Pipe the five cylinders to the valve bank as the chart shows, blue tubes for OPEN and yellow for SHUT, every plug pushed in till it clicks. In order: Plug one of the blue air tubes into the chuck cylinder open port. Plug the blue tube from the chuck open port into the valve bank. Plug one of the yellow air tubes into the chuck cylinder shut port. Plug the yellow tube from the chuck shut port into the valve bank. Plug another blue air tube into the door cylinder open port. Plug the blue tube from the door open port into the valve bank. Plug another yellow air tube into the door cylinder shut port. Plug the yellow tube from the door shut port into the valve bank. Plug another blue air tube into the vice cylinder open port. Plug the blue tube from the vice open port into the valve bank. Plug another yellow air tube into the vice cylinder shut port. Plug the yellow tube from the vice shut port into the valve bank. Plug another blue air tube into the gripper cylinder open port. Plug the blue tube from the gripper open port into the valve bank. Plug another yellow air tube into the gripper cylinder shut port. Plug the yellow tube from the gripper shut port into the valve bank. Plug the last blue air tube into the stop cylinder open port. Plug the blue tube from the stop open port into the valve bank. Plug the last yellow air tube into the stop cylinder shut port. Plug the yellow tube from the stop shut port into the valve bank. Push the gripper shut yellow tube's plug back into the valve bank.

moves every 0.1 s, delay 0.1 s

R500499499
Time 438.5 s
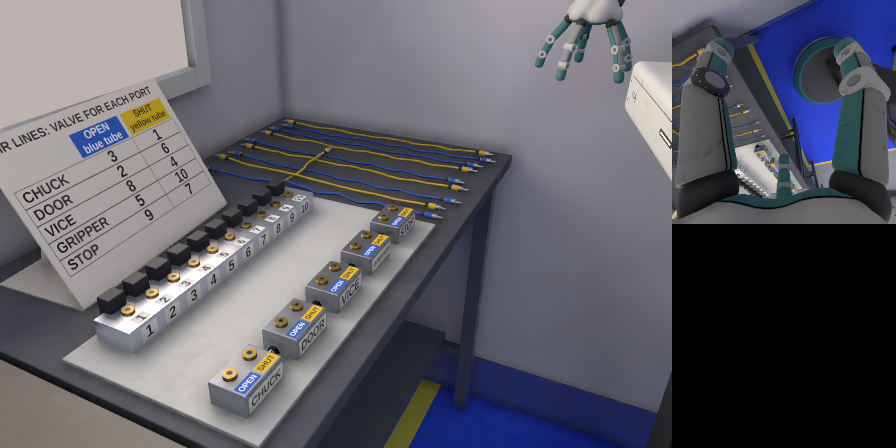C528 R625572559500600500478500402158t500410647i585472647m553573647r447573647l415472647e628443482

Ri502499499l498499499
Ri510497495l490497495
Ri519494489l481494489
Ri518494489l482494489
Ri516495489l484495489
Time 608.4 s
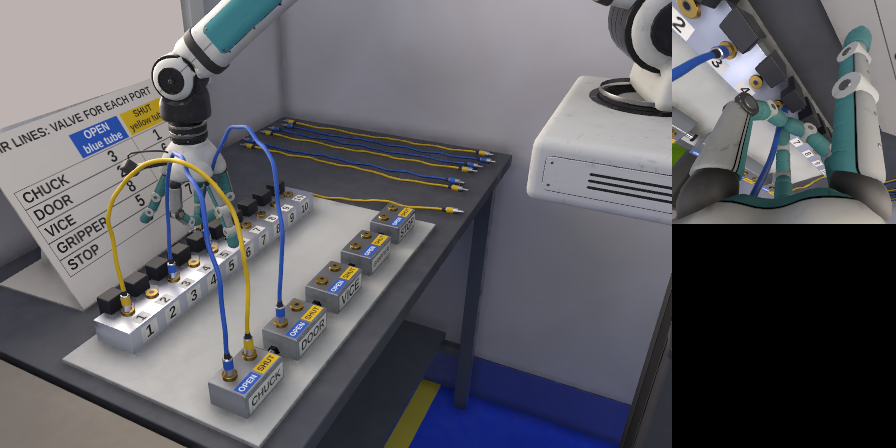C528 R439617475500600499546501589001t500493633i595469643m505504631r492508634l410471645e523496462

Rt500507494i505498496m496497497r507494494l499500500
Rt500512490i507498495m494494493r509490490l497499499
R502498500t500516485i506498496m491490489r512486485l498499499
R505490498l501500500
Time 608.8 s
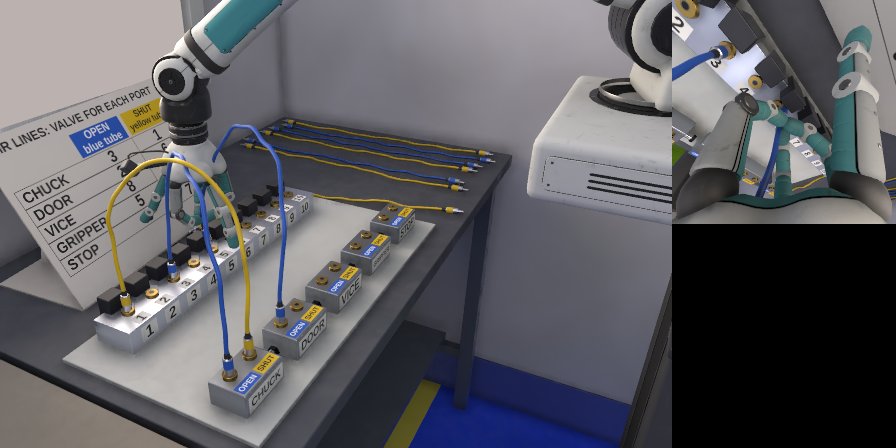C528 R439617475500600500546500589000t500493633i595469643m504504631r493508634l409470644e523496462

R508481496i504499497
R510471496500502500500i502499498
R510463497500504500500l501500501
R508453498500505500500
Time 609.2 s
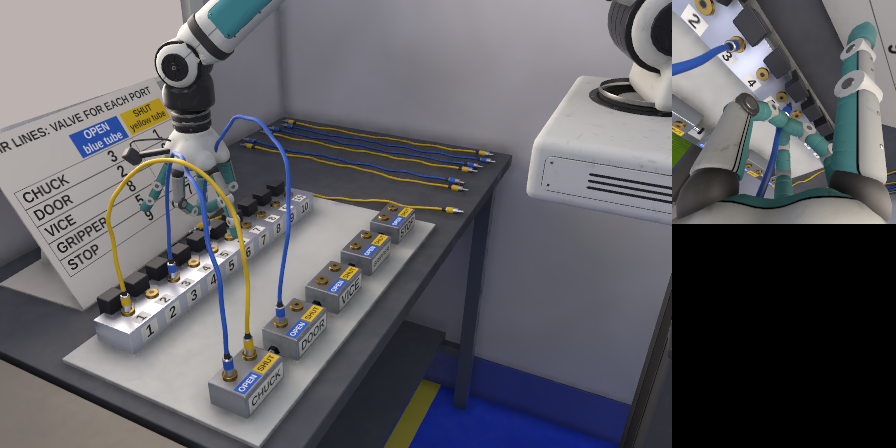C528 R442610474500600500547500588000t500493633i597469642m504504631r493508634l410471645e526489461

R508445498500506499500
R507441498500507499500
R506441497500507500500
R501447491500507500500
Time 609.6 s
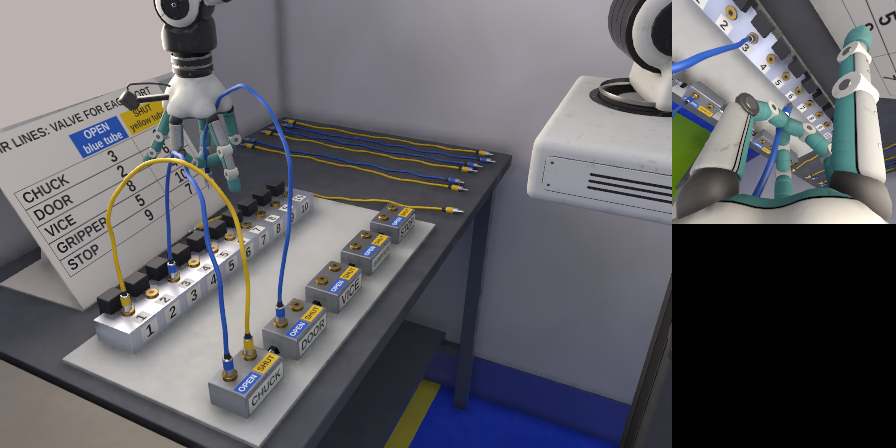C528 R445587473499600500555500583000t500493633i595469643m504504631r493508634l410471645e534476459

R494453483500506499500
R484464474499505499500
R476474466498504500500
R473488461494503500500
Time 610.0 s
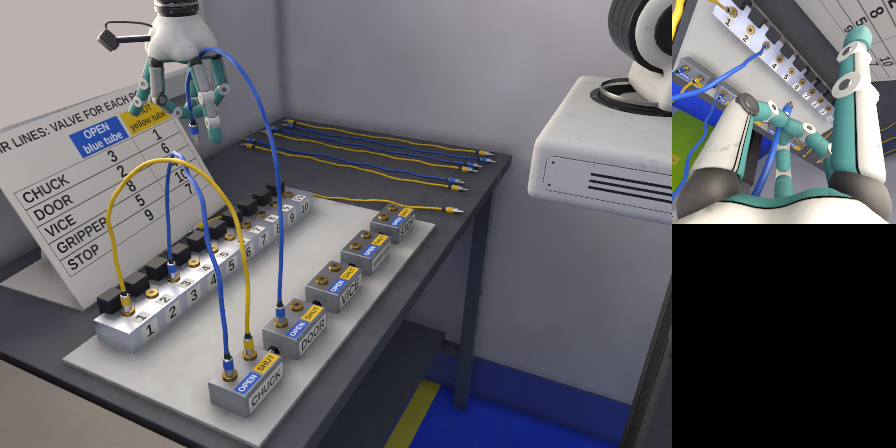C528 R441566466500600500563500578000t500493633i595469643m504504631r493508634l411471645e538471456

R474502461490502500500
R480520469489501499500
R486536477489500499500
R492548487491500498500
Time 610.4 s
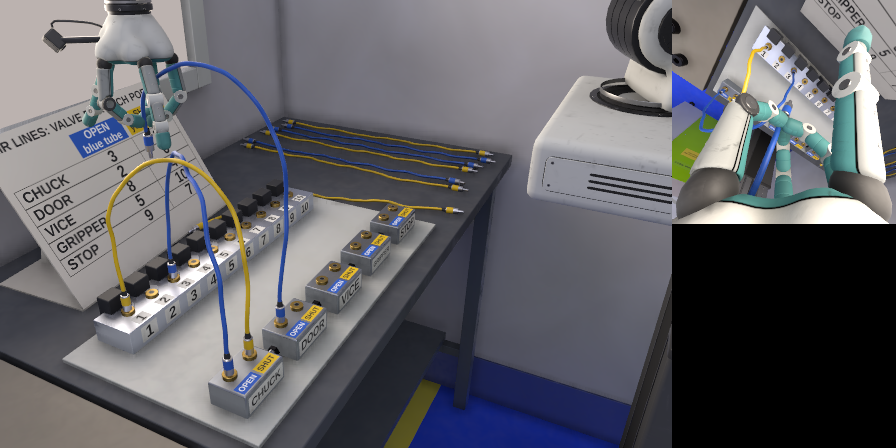C528 R430567449501599488566508575000t500493633i595469643m504504631r493508634l411471645e529482452

R497554495495501497500
R501557499498500497500
R502555500500500497500
R502549500500500497500
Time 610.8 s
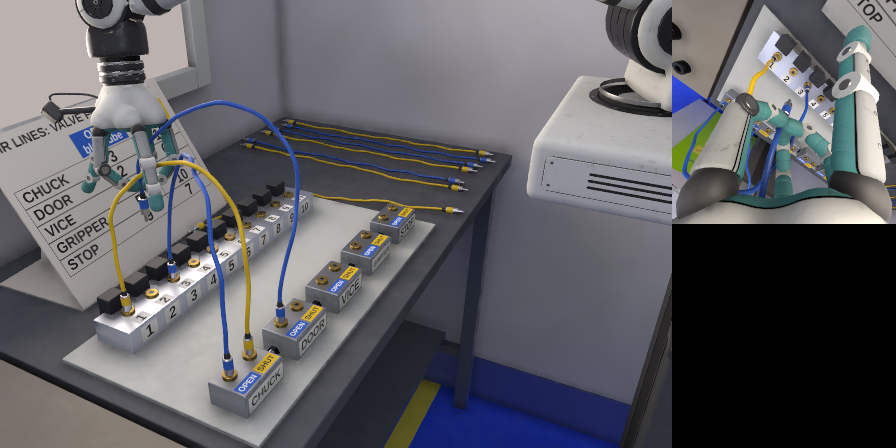C528 R428591445506598480566511574000t500493633i595469643m504504631r493508634l411471645e521497453

R502541500500500498500
R501531501
R502523501
R502513501
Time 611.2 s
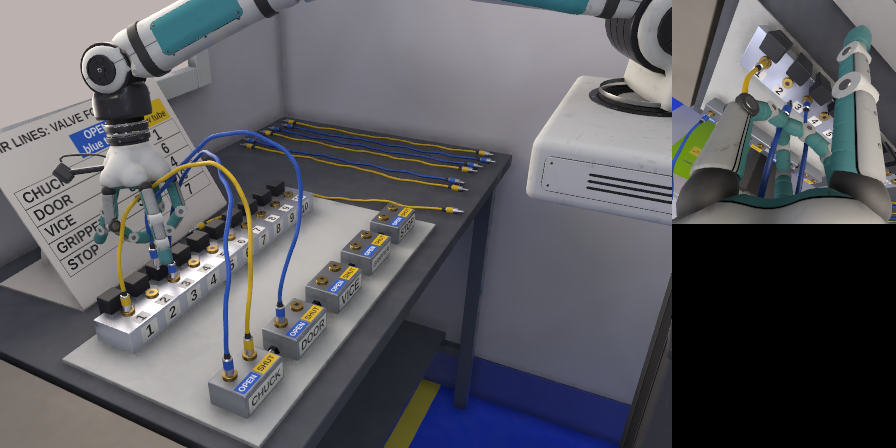C528 R428610444509598480567509574000t500493633i595469643m504504631r493508634l411471645e517511453

hold
R501500500
hold
R502499500
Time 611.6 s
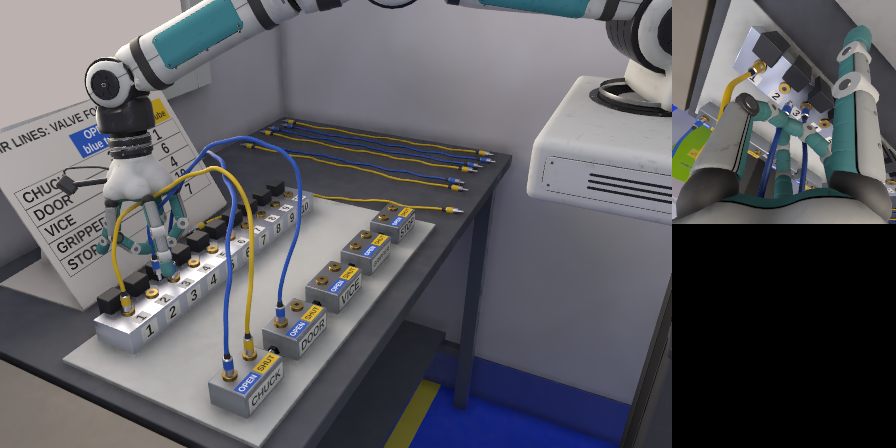C528 R427614445509598480567509574000t500493633i595469643m504504631r493508634l411471645e517513453

hold
hold
R498501497499498500500
R495503493497496500500
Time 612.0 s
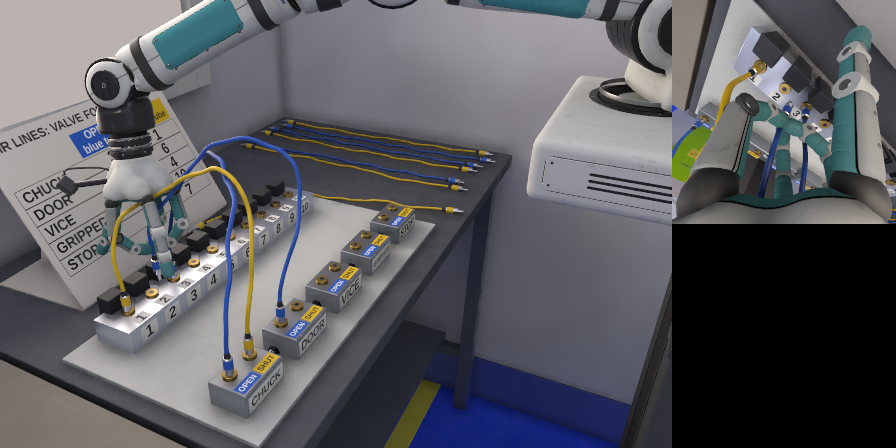C528 R428614445509598480567509574000t500493633i595469643m504504631r493508634l411471645e517513453

R495505492497496501500
R496504494498497501500
R500503497499498501500
R504504499
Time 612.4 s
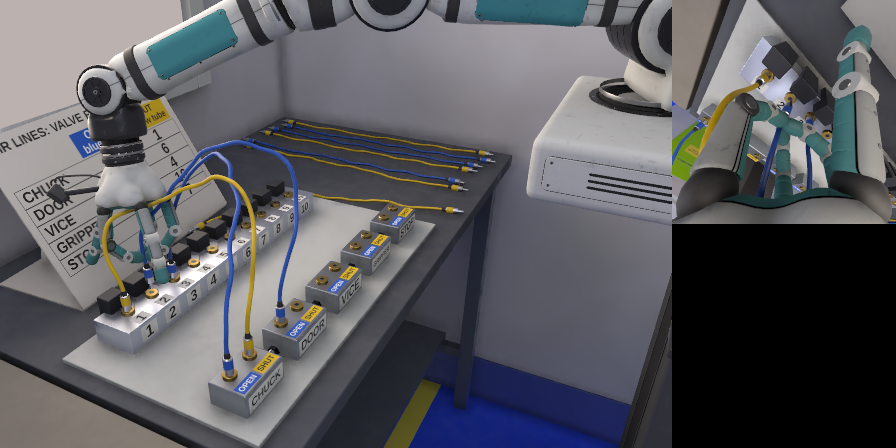C528 R425616441510597477562512577000t500493633i595469643m504504631r493508634l411471645e515521452

R504504500500500500500
R503504501
R502505501
R502506500
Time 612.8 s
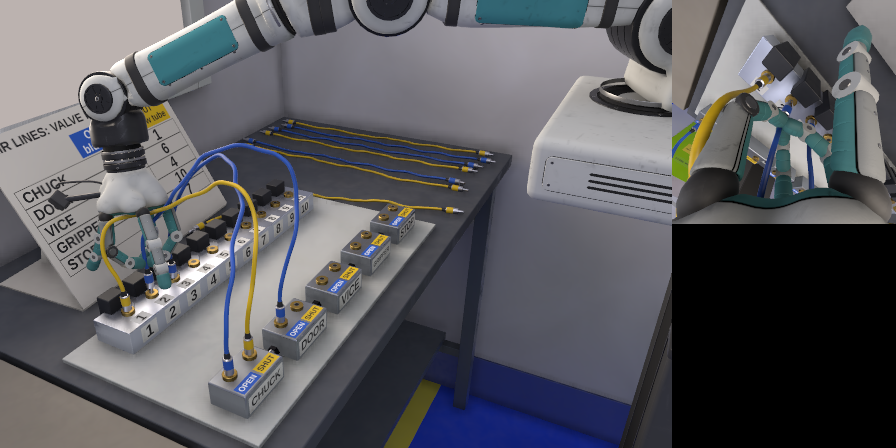C528 R425618441510597477562513578000t500493633i595469643m504504631r493508634l411471645e515521452

R502505500
R502504500
hold
hold
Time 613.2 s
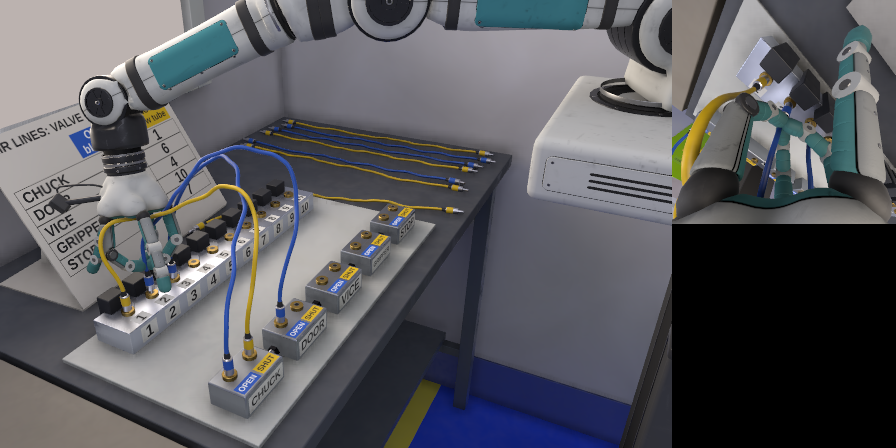C528 R425619441509597476562513578000t500493633i595469643m504504631r493508633l411471645e515523452

hold
R503505500
R503508500
R503509500
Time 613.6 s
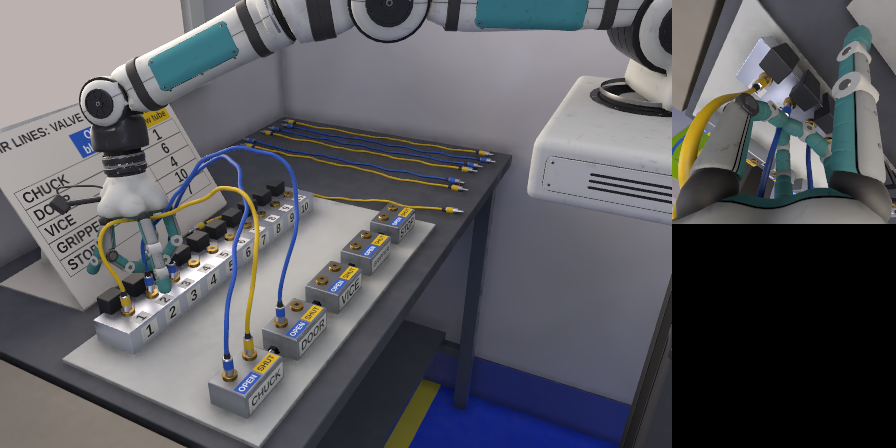C528 R425620441509597476562513578000t500493632i595469643m504504630r493508633l411471645e515523452

R504511501
R504513501
R504514500r512486486
R503510500
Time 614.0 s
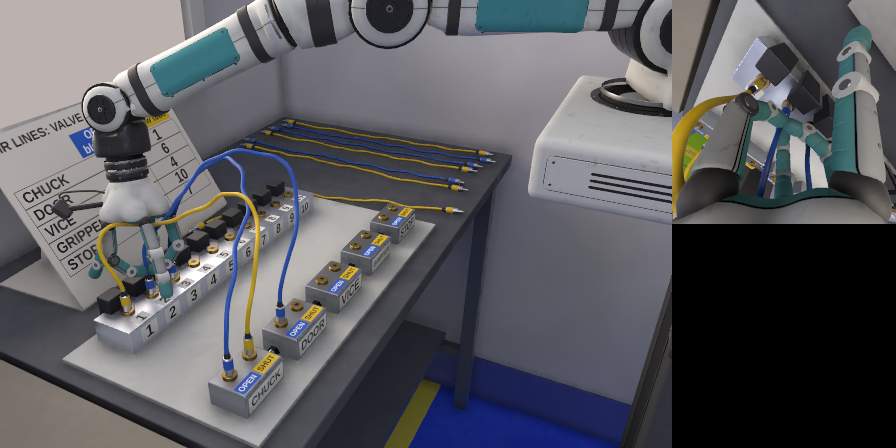C528 R425622441509597476562513578000t500493632i595469643m504504630r493508633l411471645e515525452

hold
hold
R503505500
R503501500
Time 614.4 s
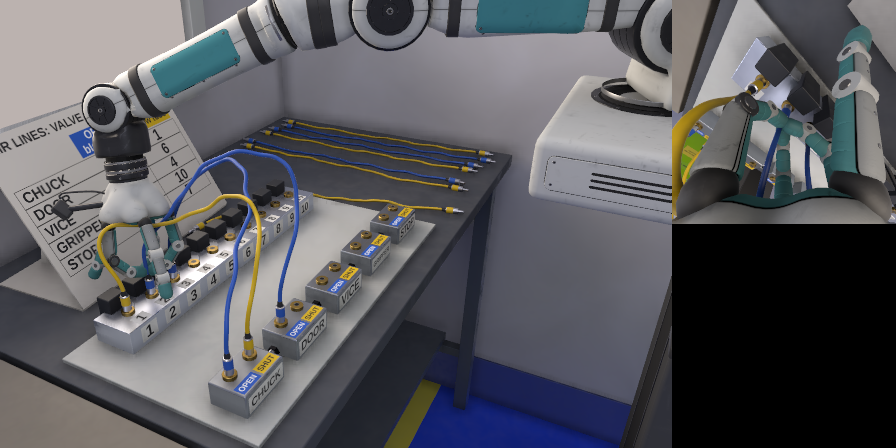C528 R425622441509597476562513578000t500493632i595469643m504504630r493508633l411471645e515526452

R502499500
R502497500
R502497500
R502498500
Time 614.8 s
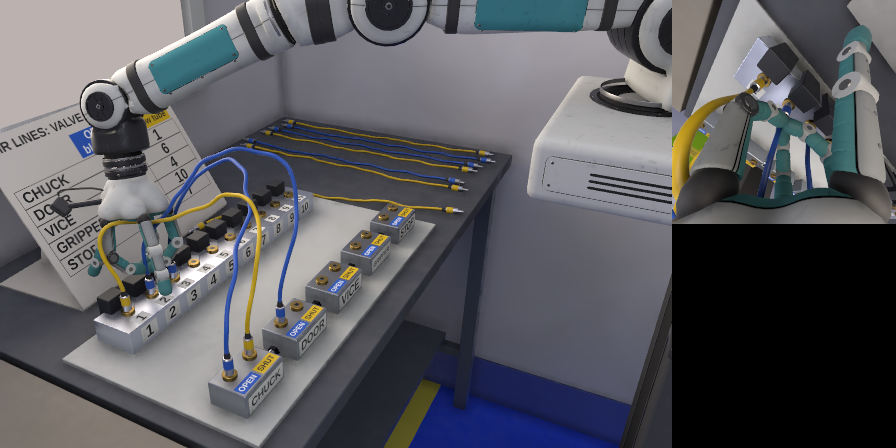C528 R425620441510597476562513578000t500493632i595469643m504504631r493508633l411471645e515524452

hold
hold
R502498500i504499497l500500499
R502497500t500509490i507498495m496495494r508491490l494498496
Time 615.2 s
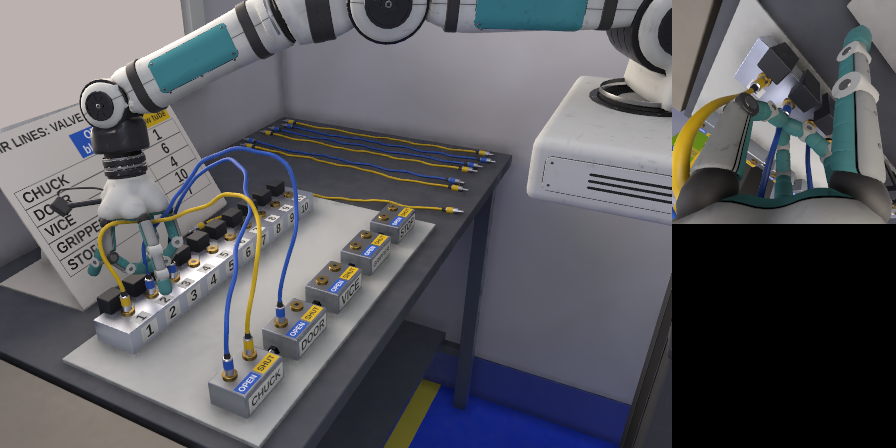C528 R425620441510597477562513578000t500493633i595469643m504504631r493508633l411471645e515524452

R502496500t500498497i513496490m502504499r502500496l484495490
R501493501t500489500i519494485m507511502r497506499l483495489
R499484503504500502500t500488501m507512503r496507500l486496491
R498474506509499504500i510497491r496506500l491497493
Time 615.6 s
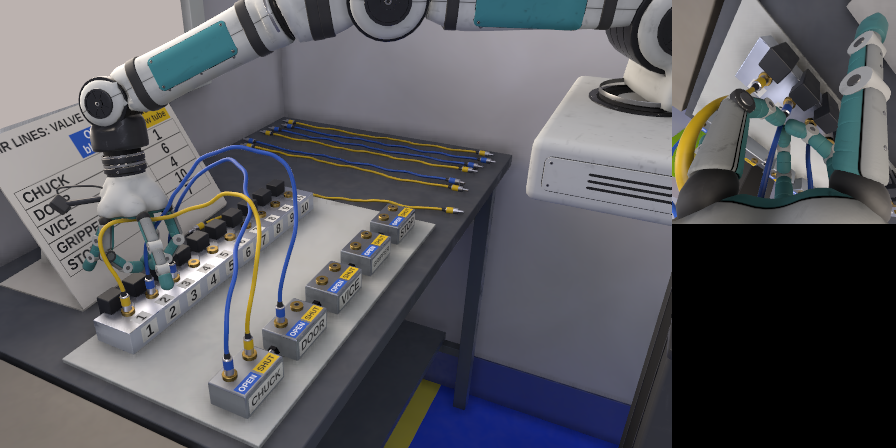C528 R425618442509597477562512578010t500487632i606466635m507509631r491511632l396466636e515523452

R496466510515499507500t500495500m502503501l493498494
R492458514521499510500t500498500r500501500l497499497
R490449516524499513500t500501500l497499498
R490444516524500514500
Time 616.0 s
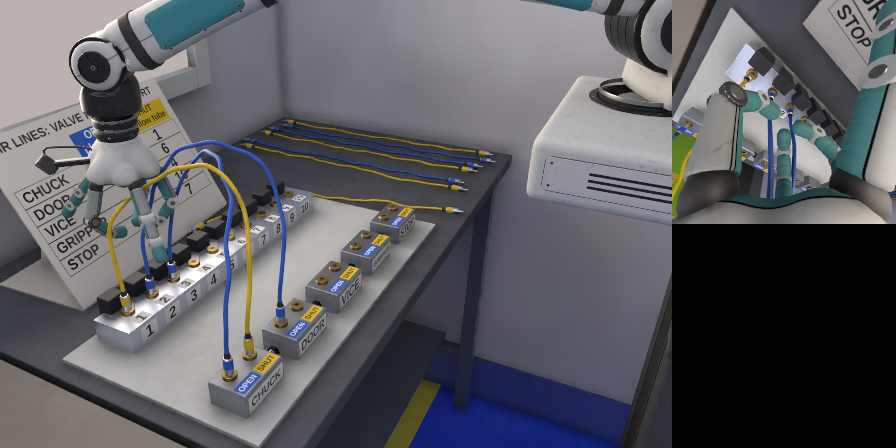C528 R421602447497600502560500580023t500480633i612464629m511515633r489516633l390464632e518506448

R492440514519500512500l497499497
R495439512512500508500
R501442513
R509450515499500499500
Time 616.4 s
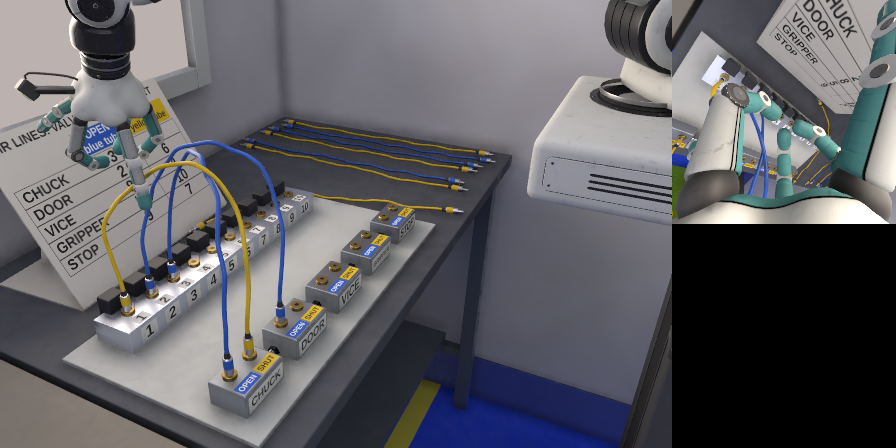C528 R417576454482595525561491579021t500482633i613464629m511515633r489515633l387463629e526488444

R524465521495500496500
R538479528494500495500
R548489533493500495500
R553494535492500494500
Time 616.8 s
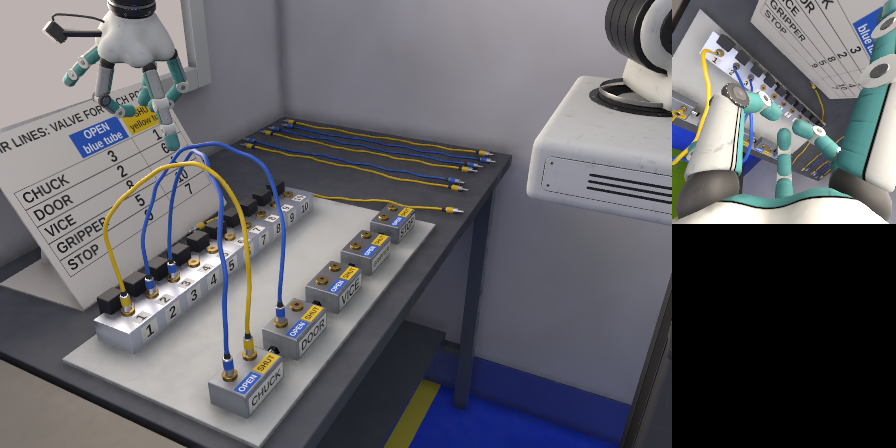C528 R429563464486597519560493580021t500482633i613464629m511515633r489515633l387463629e534475449

R554497535492500494500
R550498533493501494500
R531498521495501496500
R511499507
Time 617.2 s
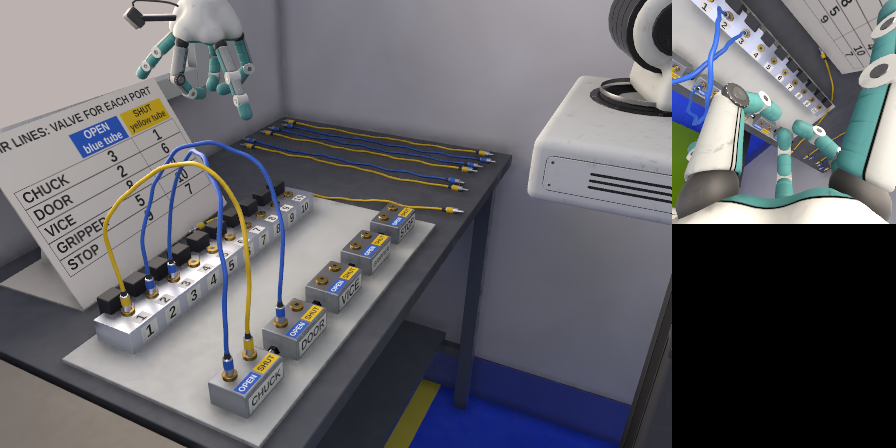C528 R451562478494600508560497580021t500482633i613464629m511515633r489515633l387463629e547462457

hold
hold
hold
hold
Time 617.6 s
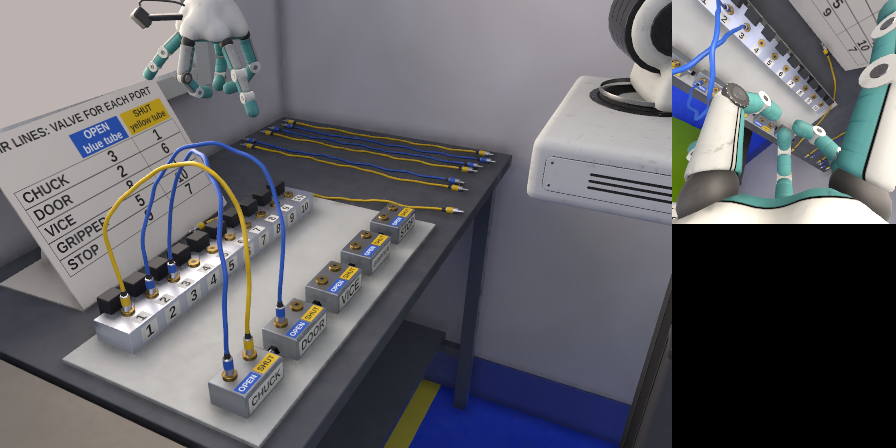C528 R451562478495600507560497580021t500482633i613464629m511515633r489515633l387463629e548462458

hold
R518509510500482500500
R535519518499465499500
R542521521499460499500
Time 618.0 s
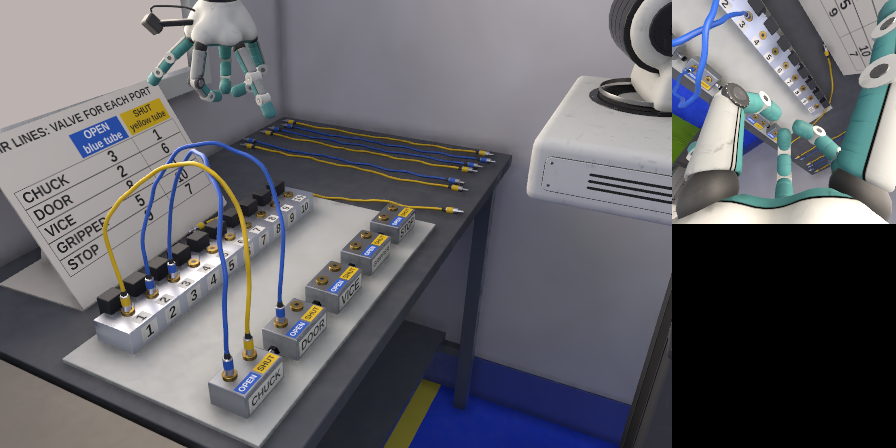C528 R456566481495600506544497590021t500482633i613464629m511515633r489515633l387463629e550461459

R540521522499459500500
R539522521499459499500
R539522521500460499500
R539522521500460499500
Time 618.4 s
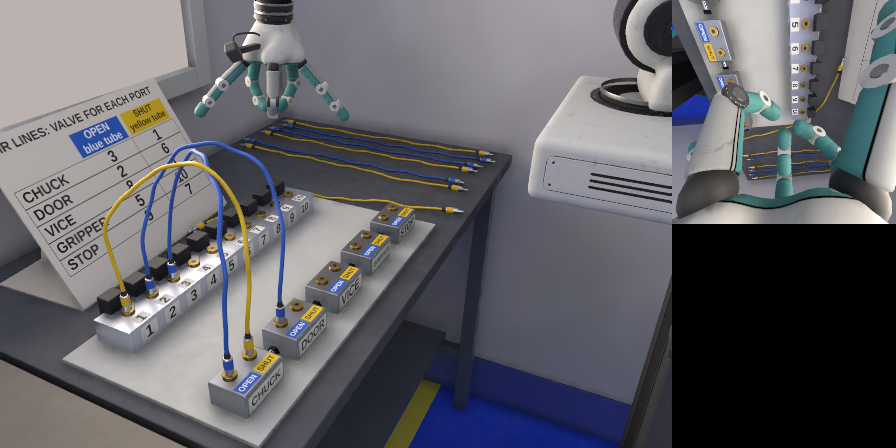C528 R474576490494600500483499599021t500482633i613464629m511515633r489515633l387463629e557456463

R540522520500459499500
R540522521501459499500
R540521521501459499500
R539521520501459499500
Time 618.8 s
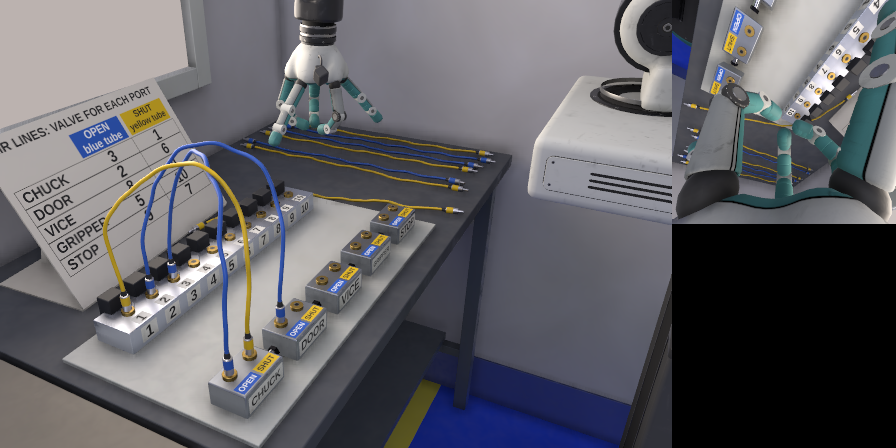C528 R491586500495600497429498570021t500482633i613464629m511515633r489515633l387463629e562455468

R539522521501459499500
R540523521501458499500
R541523521501458499500
R541523521501458500500
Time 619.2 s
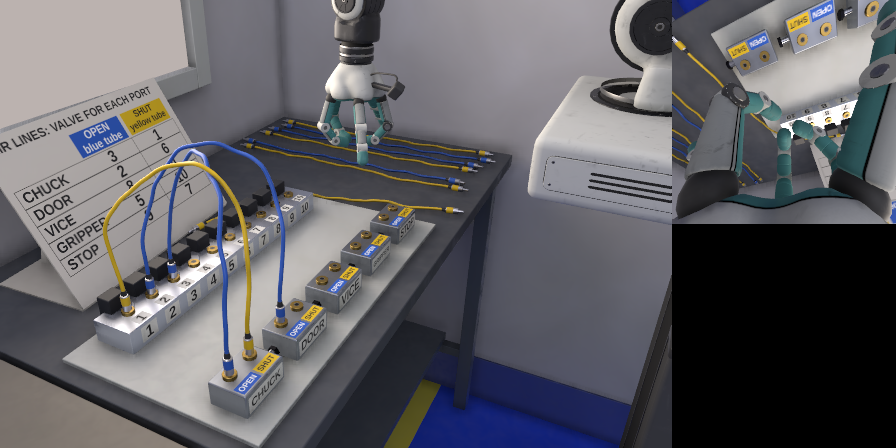C528 R508596509498600496401499514021t500482633i613464629m511515633r489515633l387463629e564455474

R541523521501457500500
R541523521502457500500
R541523521502458500500
R540522521502459500500
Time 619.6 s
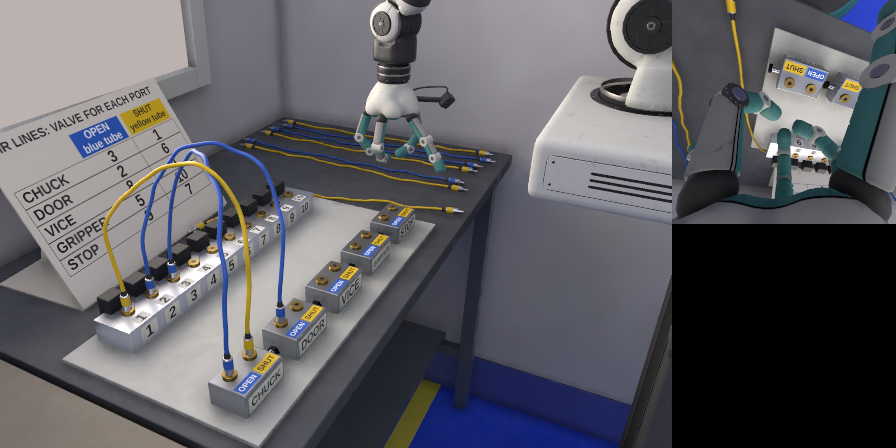C528 R526607518500600497413499450021t500482633i613464629m511515633r489515633l387463629e566458482

R539522520502459500500
R538524519501463501500
R537527518501469500500
R533531517501478500500
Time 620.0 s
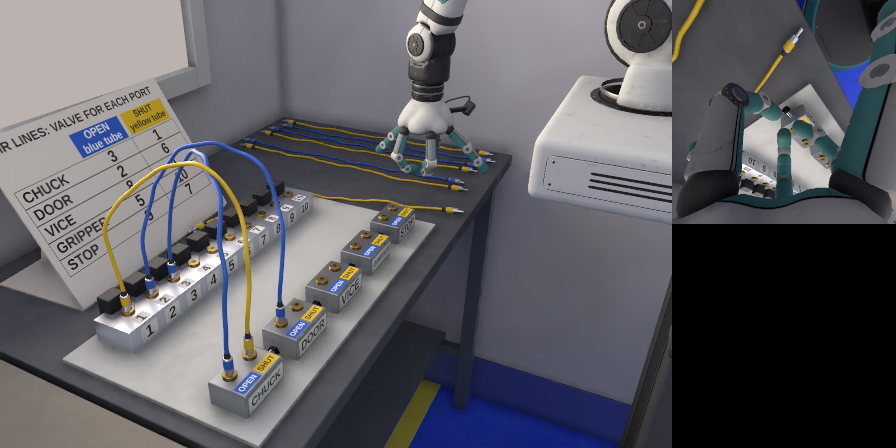C528 R543618527500600498455499411021t500482633i613464629m511515633r489515633l387463629e569462493

R527533514501489500500
R518525508501496500500
R508511503
hold
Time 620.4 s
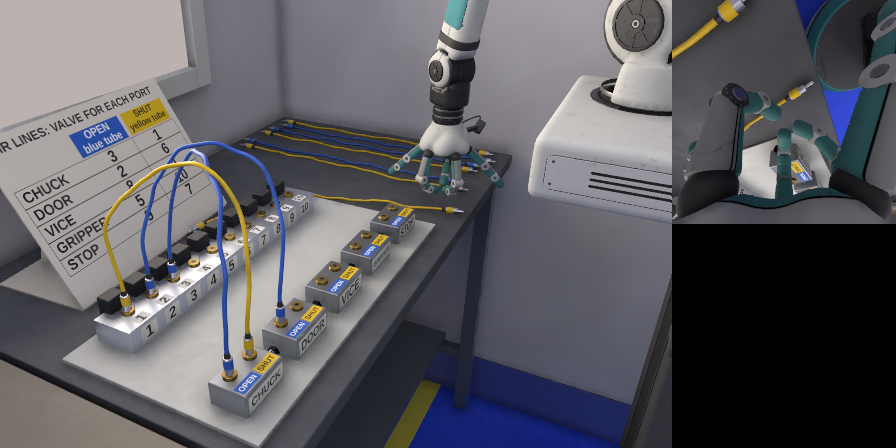C528 R552630533500600499470499405021t500482633i613464629m511515633r489515633l387463629e570471504

hold
hold
hold
hold
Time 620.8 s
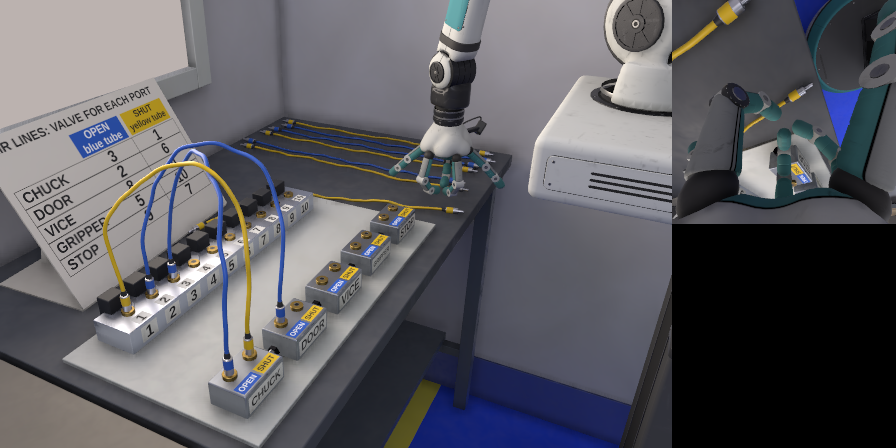C528 R552630533500600500470500405021t500482633i613464629m511515633r489515633l387463629e570471505

hold
hold
R500499499
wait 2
R501502499
R500514498500499500500
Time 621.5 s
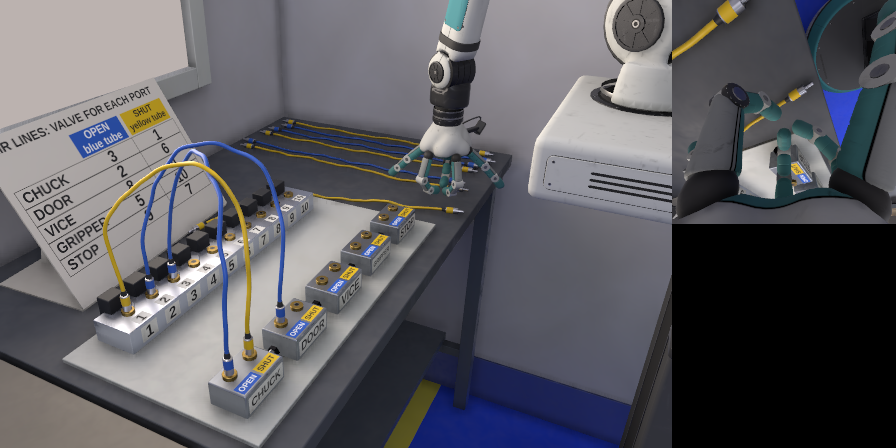C528 R552630533500600500470500405021t500482633i613464629m511515633r489515633l387463629e569471505

R499525498500497500500
R500525498
R500518499501499501500
R501512498
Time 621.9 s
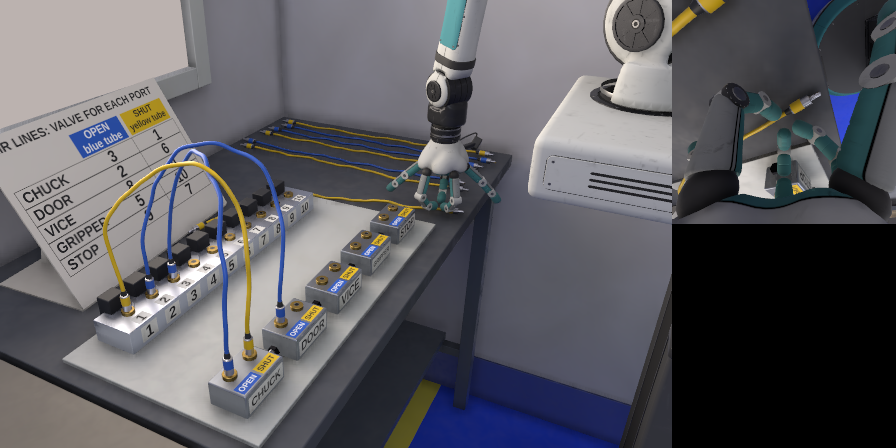C528 R552640532500600499472500404021t500482633i613464629m511515633r489515633l387463629e566478509

R501508499
R501504500500500500500
hold
R501501499
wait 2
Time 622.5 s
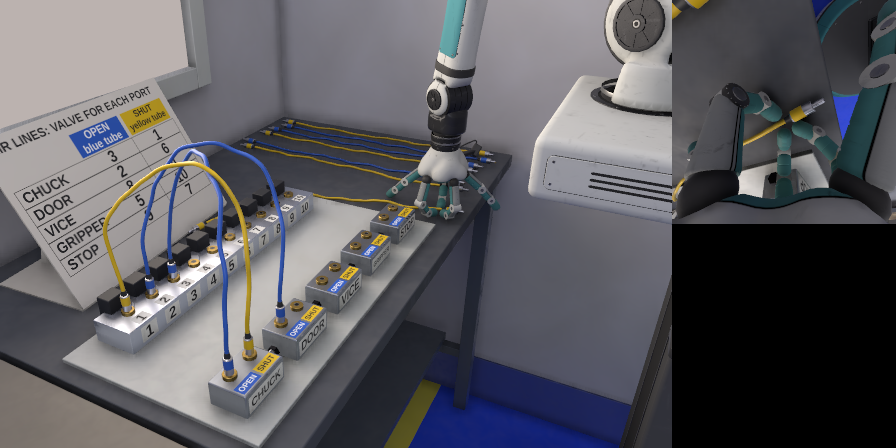C528 R552643532500600500473500404020t500482632i613464629m511515632r490515632l387463629e565481511

Rt500503501m498498501r501497501
Rt500504500m497496500r502496500
Rt500504500r502496500
Rt500505500m497496500r503496500
Rm498497501
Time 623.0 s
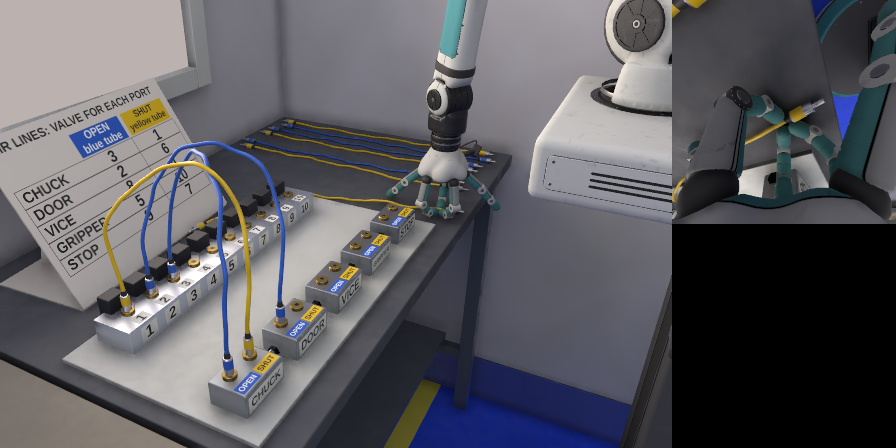C528 R552643532500600500473500404011t500487632i613464629m508511632r492511632l387463629e565481511

Rt500504501m498497501r503497501
Rt500504501m498496501r503497501
Rt500505500m497496500r503496500
Rt500500499m496495501r504495500
